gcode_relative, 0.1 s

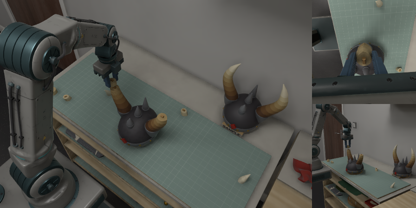R 474 99 260, 0 0 -100, 100 1 0, 33. Base. Camera 9 -441 1042, 49 34 -80, 59 -80 2

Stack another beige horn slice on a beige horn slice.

G91 G1 X0.1 Y-1.8 Z-1.2 A-0.4 B-0.3 C-0.4 S22.5
